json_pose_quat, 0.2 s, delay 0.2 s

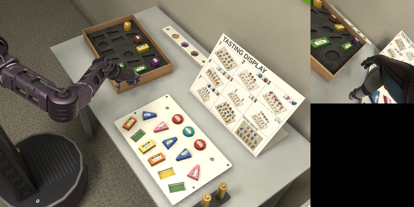R 489 -292 95, 0 1 -100, 100 -3 0, 72, tips 12 -3 105, 20 82 105, 6 81 105, -8 34 55, -18 33 50. Base. Camera 82 -1121 1119, 34 52 -78, 83 -55 0
{"arm": {"position": [0.489, -0.292, 0.095], "rotation": [0.002, -0.716, -0.698, -0.004], "gripper": 0.072, "thumb": [0.012, -0.003, 0.105], "index": [0.020, 0.082, 0.105], "middle": [0.006, 0.081, 0.105], "ring": [-0.008, 0.034, 0.055], "little": [-0.018, 0.033, 0.050]}, "base": [0.000, 0.000, 0.000]}

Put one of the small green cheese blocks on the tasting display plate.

{"arm": {"position": [0.513, -0.196, 0.095], "rotation": [0.001, -0.729, -0.684, 0.000], "thumb": [0.013, -0.003, 0.105], "middle": [0.006, 0.082, 0.105], "little": [-0.018, 0.033, 0.049]}}
